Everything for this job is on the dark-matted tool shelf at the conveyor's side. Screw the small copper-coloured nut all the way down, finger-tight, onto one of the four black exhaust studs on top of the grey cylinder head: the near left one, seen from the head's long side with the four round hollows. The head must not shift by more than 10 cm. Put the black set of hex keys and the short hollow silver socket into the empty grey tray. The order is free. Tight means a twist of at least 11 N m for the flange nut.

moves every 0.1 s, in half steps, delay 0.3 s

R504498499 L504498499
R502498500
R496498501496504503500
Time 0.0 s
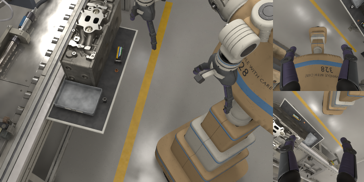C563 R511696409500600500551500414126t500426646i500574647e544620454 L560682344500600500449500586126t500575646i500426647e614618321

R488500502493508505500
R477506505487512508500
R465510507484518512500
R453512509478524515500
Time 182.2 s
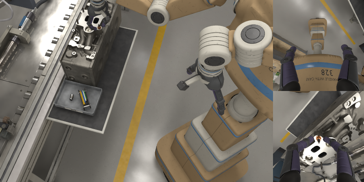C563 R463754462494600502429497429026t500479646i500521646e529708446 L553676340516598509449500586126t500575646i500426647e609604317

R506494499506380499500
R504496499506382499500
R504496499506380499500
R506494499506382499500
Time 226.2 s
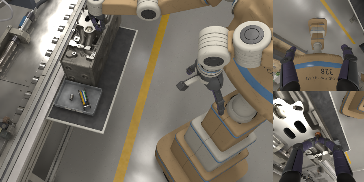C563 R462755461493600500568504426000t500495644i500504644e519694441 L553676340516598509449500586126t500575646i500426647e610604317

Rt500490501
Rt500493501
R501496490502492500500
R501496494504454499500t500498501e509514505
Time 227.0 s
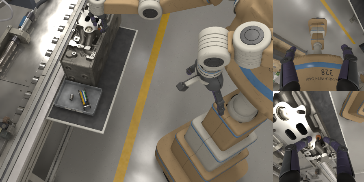C563 R463755463495600502582505443031t500473646i500521647e521696442 L553676340516598509449500586126t500575646i500426647e609604317

R504494497504392499500
R506494497506392499500t500503500
R506494499506394499500
R506494499504394499500
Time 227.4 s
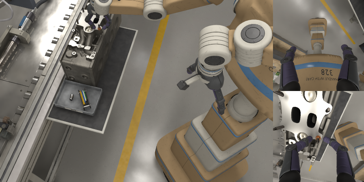C563 R463754464495600501598505520029t500476647i500521647e525702446 L553676340516598509449500586126t500575646i500426647e609604317

R506496499504394499500
R504496499506394499500
R504496499506402499500
R504496499502440500500
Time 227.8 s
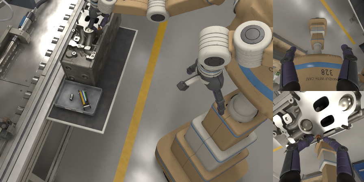C563 R463754463495600501553501585027t500478647i500521647e529707447 L553676340516598509449500586126t500575646i500426647e609604317

R504496499500478500500
hold
hold
hold
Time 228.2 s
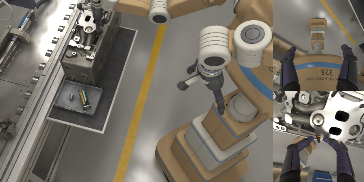C563 R462754463495600502499498600027t500478647i500521647e530708447 L553676340516598509449500586126t500575646i500426647e609604317

hold
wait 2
R504500497500488502500
R502502500500478502500
R504500499500482500500
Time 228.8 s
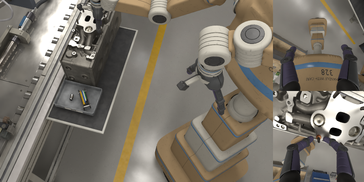C563 R462754463495600502498498600027t500478647i500521647e530708447 L553676340516598509449500586126t500575646i500426647e609604317

hold
hold
R504500497500500500500t500506499i500496500
hold
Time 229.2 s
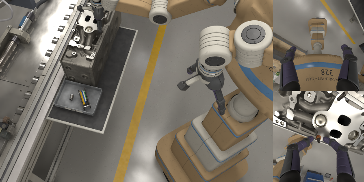C563 R462754463495600501487498599026t500478647i500520646e530708447 L554676340516598509449500586126t500575646i500426647e609604317

Rt500506500
Rt500505500i500496500
Rt500504500i500496500
Rt500505500i500499501
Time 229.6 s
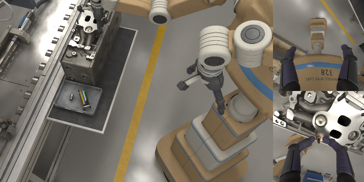C563 R462754463495600502487498599018t500484646i500518646e530708447 L553676340516598509449500586126t500575646i500426647e609605317

Rt500505500i500501500
Rt500502499i500497499
Rt500505497i500491497
Rt500508495i500483494
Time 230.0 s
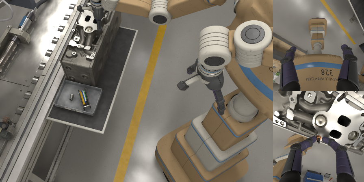C563 R462754463495600502487498599014t500488647i500518647e530708447 L553676340516598509449500586126t500575646i500426647e609604317

Rt500510495i500484494
Rt500510496
R504498499500502500500
R504496499500516500500
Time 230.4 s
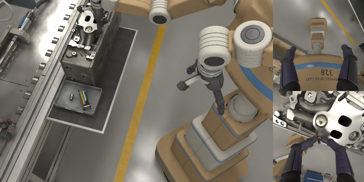C563 R462755463495600501487498599007t500489645i500513645e530708447 L553676340516598509449500586126t500575646i500426647e609604317

R504496499498530500500
R504498499498536500500
R506498501498538500500
R506498501498538500500
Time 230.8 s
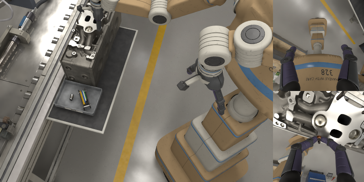C563 R462755463495600502495498600007t500490645i500513645e530708447 L553676340516598509449500586126t500575646i500426647e609604317

R504498499498538500500
R504498499498538500500
R504498501498534502500
R504498501500522502500
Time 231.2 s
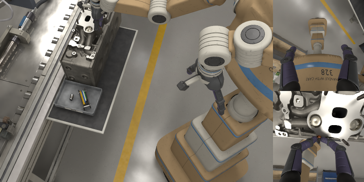C563 R462755463495600501522500598008t500489645i500513645e529707447 L553676340516598509449500586126t500575646i500426647e609604317

R502498502
R500498502500502500500
hold
hold
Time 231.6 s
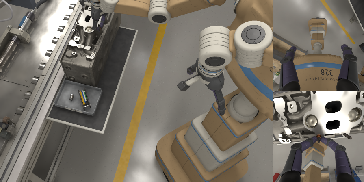C563 R463755463495600501541501591007t500489645i500512644e529707447 L554676340516598509449500586126t500575646i500426647e609605317

Rt500508496i500492497
Rt500503499i500497499
Rt500499500i500501500
Rt500497500i500503500
Rt500495500i500505501
Rt500491500i500509502
Rt500491500i500511503
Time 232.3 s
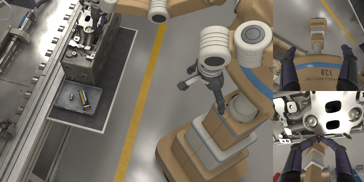C563 R463755463495600501542501591010t500487646i500513644e528706447 L553676340516598509449500586126t500575646i500426647e609605317

Rt500495500i500513503
Ri500513503
Ri500513503
Ri500500501
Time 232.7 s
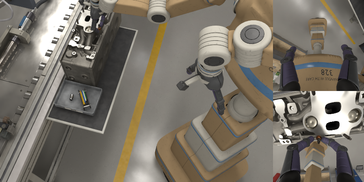C563 R462755463495600501542501591023t500478646i500517644e528706447 L553676340516598509449500586126t500575646i500426647e609605317

Ri500494500
hold
R506494499500496500500
R504494499502470500500
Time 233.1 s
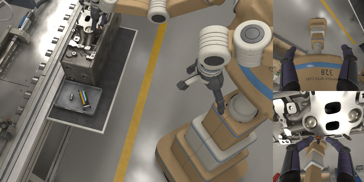C563 R462755463495600501541501591033t500478646i500528647e528707447 L553676340516598509449500586126t500575646i500426647e609604317

R504496499504442499500
R504496497504426499500
R504494497504430499500
R502494498502456502500i500498499
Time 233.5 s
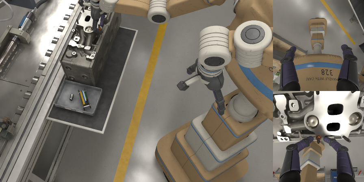C563 R462755463495600501520500598028t500478646i500522647e529707447 L553676340516598509449500586126t500575646i500426647e609604317

R496496499500484502500
Ri500497499
hold
R495496497i500496499
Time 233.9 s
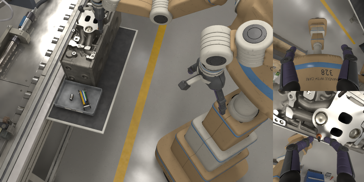C563 R464755463496600501488498599029t500478646i500523647e530708447 L554675340516598509449500586126t500575646i500426647e609605317

hold
Rt500504500i500493499
Ri500494500
Rt500504500i500495500
Rt500504500i500494499
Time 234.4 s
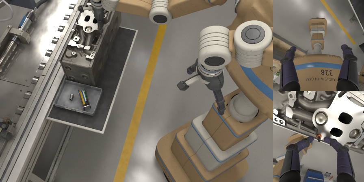C563 R463755463496600502488498599029t500478646i500523647e530708447 L554676340516598509449500586126t500575646i500426647e609605317

Rt500504500i500493499
Rt500504500
Rt500504500
Rt500504500i500493499
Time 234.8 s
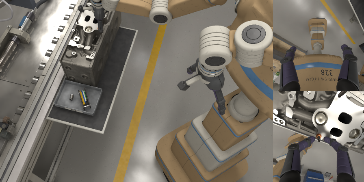C563 R463755463496600502488498599023t500483646i500523647e530708447 L554676340516598509449500586126t500575646i500426647e609605317

Rt500504500
Rt500499500i500492499
Rt500499500
hold
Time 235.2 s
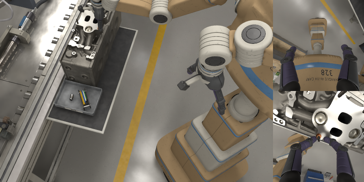C563 R463754463496600502488498599019t500487646i500522648e530708447 L554676340516598509449500586126t500575646i500426647e609605317

Ri500491499
Ri500496499
Rt500506497i500487495
Rt500514494i500475490
Rt500521489i500464482
Rt500522488i500462480
Rt500519489
Rt500515492
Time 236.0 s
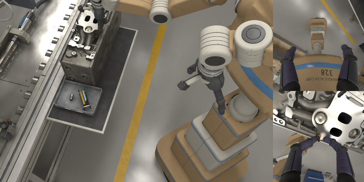C563 R463755463496600502488498599016t500489645i500521648e530708447 L554676340516598509449500586126t500575646i500426647e609605317

R497496492498502502500
R497496492498514502500
R497496494496528503500
R497496494496536503500
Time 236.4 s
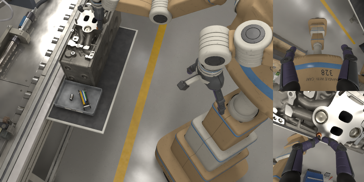C563 R463755464496600502488497599005t500496642i500517647e530708447 L554676340516598509449500586126t500575646i500426647e609605317

R497496494498538502500
R495496497498540502500
R495496497496538503500
R495496497496538503500
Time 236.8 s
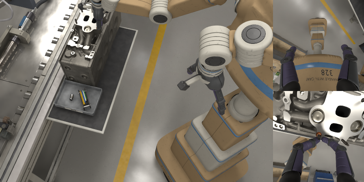C563 R463755463496600502512498599002t500497642i500516646e530708447 L554676340516598509449500586126t500575646i500426647e609605317

R495496497498536502500t500509494i500470484
R497496494498522502500
hold
Rt500491507i500504502
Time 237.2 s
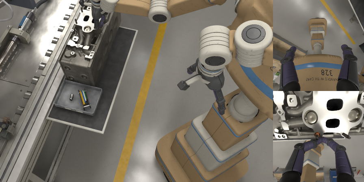C563 R463755464496600502538500593000t500503639i500513645e528706447 L554676340516598509449500586126t500575646i500426647e609605317

hold
R497496496500502502500t500492507
Rt500496502i500486495
R496498499t500504497i500472487
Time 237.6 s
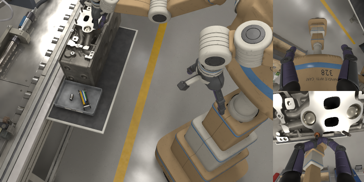C563 R463755463496600501541501591000t500504640i500515646e529707447 L554676340516598509449500586126t500575646i500426647e609605317

Rt500507495i500468483
Rt500499500i500478490
Rt500485504i500494497
Rt500479506i500506501
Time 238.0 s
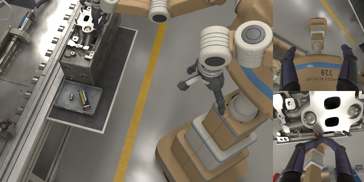C563 R463755463495600502541500591000t500505640i500514646e528706447 L554676340516598509449500586126t500575646i500426647e609605317

Rt500477507i500508501
Rt500471508i500508501
Rt500469508
Rt500473505
Rt500497501
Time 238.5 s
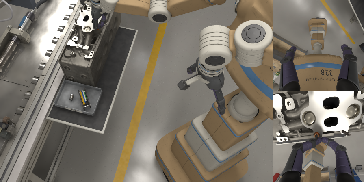C563 R463754463495600501541501591007t500495640i500518646e528706447 L554676340516598509449500586126t500575646i500426647e609605317

R508494501t500507499
Rt500510499
Rt500506499
hold
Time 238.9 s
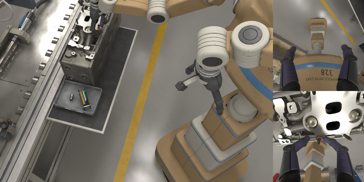C563 R462755463495600502541501591036t500469647i500522646e529707447 L553676340516598509449500586126t500575646i500426647e609604317

hold
R504496499
R504494499500486500500
R504494499502462500500
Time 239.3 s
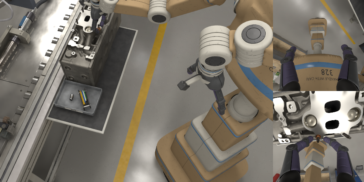C563 R462755463495600502541501591028t500477646i500522646e528707447 L553676340516598509449500586126t500575646i500426647e609604317

R504496499504444499500
R502496502504438499500
R502496502502452500500
R502496500500476500500
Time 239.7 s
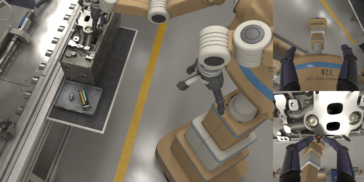C563 R462755463495600502524500597028t500477646i500522646e529707447 L553676340516598509449500586126t500575646i500426647e609604317

hold
hold
Rt500505500
hold
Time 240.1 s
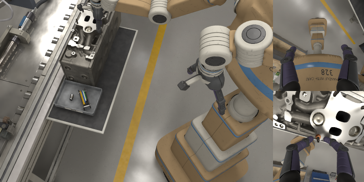C563 R463755463496600501497499600028t500477646i500522647e529707447 L554675340516598509449500586126t500575646i500426647e609605317

Rt500505500
Rt500505500
Rt500505500
Rt500505500
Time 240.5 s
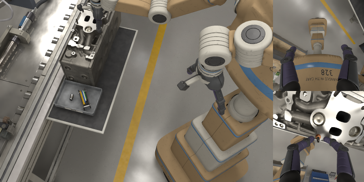C563 R462755463496600501497499600024t500482646i500522646e529707447 L554676340516598509449500586126t500575646i500426647e609605317

Rt500505500
Rt500502499i500496499
Rt500506497i500489497
Rt500511495i500482494
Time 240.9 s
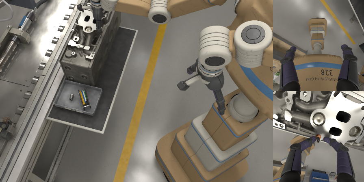C563 R462755463496600501497499600019t500487646i500522646e529707447 L554676340516598509449500586126t500575646i500426647e609605317

Rt500513494i500478492
Rt500513494
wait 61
R498492498t500511495i500480493
R498490498t500505497i500486496
Rt500496500i500494499
Rt500492501i500498500
Rt500492501
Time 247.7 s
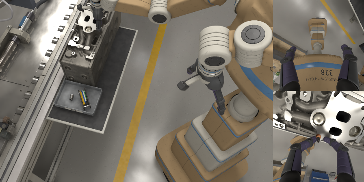C563 R462755463496600501497498600018t500487645i500522647e529707447 L553676340516598509449500586126t500575646i500426647e609605317

hold
Rt500498500
Ri500497499
hold
